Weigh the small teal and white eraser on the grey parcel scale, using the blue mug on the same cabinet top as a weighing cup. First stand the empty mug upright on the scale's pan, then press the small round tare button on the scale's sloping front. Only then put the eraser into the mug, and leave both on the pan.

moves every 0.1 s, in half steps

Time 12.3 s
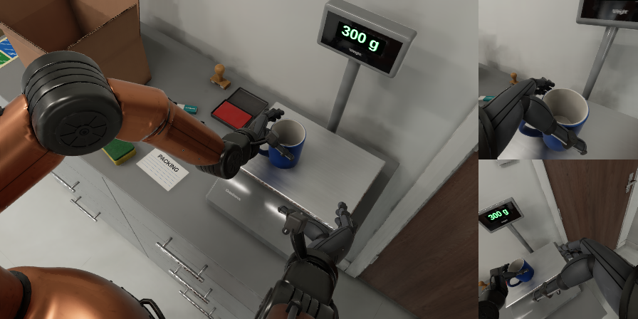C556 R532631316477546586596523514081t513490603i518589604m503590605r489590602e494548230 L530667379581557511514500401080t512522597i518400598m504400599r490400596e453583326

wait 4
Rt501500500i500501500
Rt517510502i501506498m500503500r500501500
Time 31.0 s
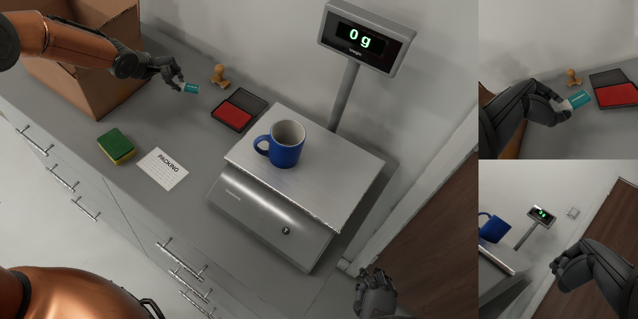C556 R559667302510558581532421552000t518537568i515540605m505536563r492533556e533588255 L463683434540591493481501402008t513475604i513446605m505462553r492464547e404592365

L524466477515516510500
L529460471519520512500
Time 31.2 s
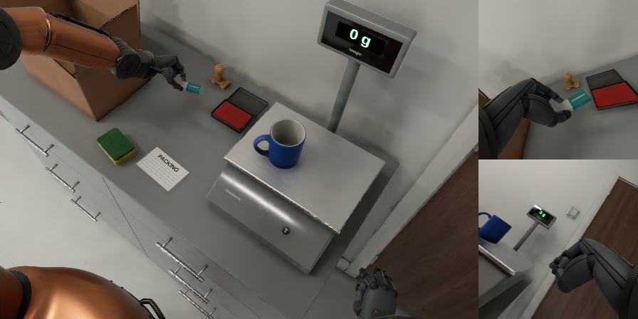C556 R559667302510558581532421552000t518537568i515540605m505536563r492533556e533588255 L466679432537593496475506403008t513475604i513446605m505462553r492464547e407588363

L537456469522524513500
L542452468523526515500
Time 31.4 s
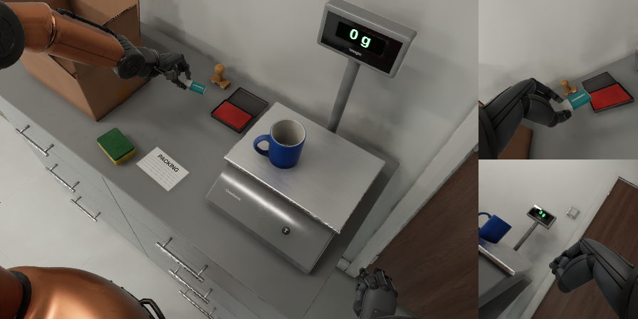C556 R559667302510558581532421552000t518537568i515540605m505536563r492533556e533588255 L469675429532595500466512407008t513475604i513446605m505462553r492464547e412584359

L541450467524526516500e551456453
L539448468524526516500
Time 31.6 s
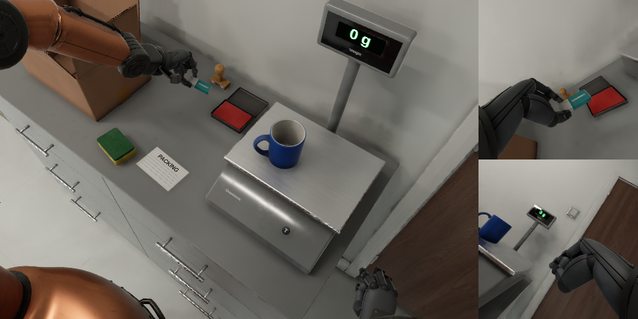C556 R559667302510558581532421552000t518537568i515540605m505536563r492533556e533588255 L474670426526596506456517412008t513475604i513446605m505462553r492464547e417579355

L538450466524526516500
R499498498 L539450468524526516500
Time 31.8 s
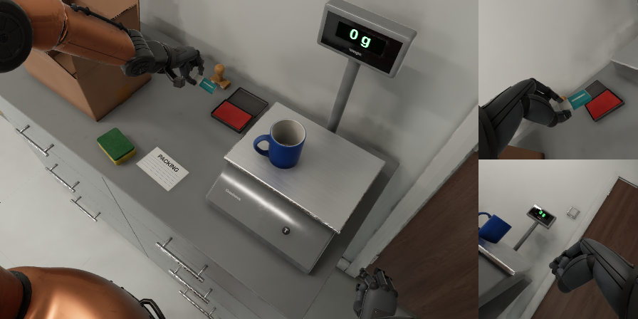C556 R559667302510558581532421552000t518537568i515540605m505536563r492533556e533588255 L478664422521597512447521418008t513475604i513446605m505462553r492464547e421575350

L542450466524526516500
L541454464524526516500
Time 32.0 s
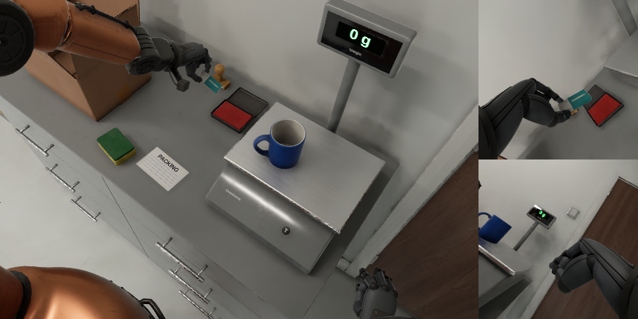C556 R559667302510558581532421552000t518537568i515540605m505536563r492533556e533588255 L482659419517597518437525426008t513475604i513446605m505462553r492464547e425571345

L543456463524526516500
L543460463524526516500
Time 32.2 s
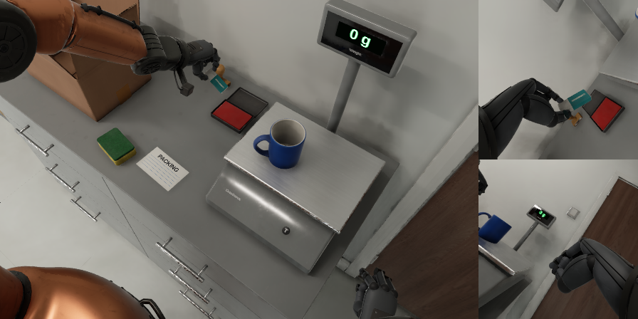C556 R559667302510558581532421552000t518537568i515540605m505536563r492533556e533588255 L487654415513596525429527435008t513475604i513446605m505462553r492464547e428568340

L543462463523526515500
L546464459524526514500
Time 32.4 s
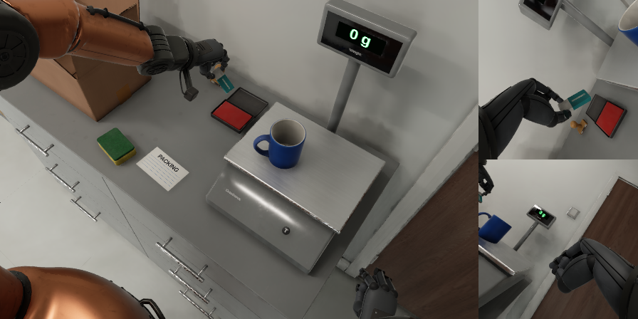C556 R559667302510558581532421552000t518537568i515540605m505536563r492533556e533588255 L492650412510594532421527445008t513475604i513446605m505462553r492464547e431566335

L544468456525526515500
L546470452524526516500
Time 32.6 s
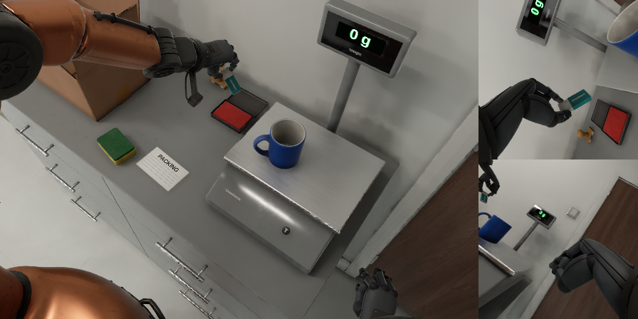C556 R559667302510558581532421552000t518537568i515540605m505536563r492533556e533588255 L495647409509592538417528452008t513475604i513446605m505462553r492464547e435565330

L550474454524526516500
L552480458524526516500
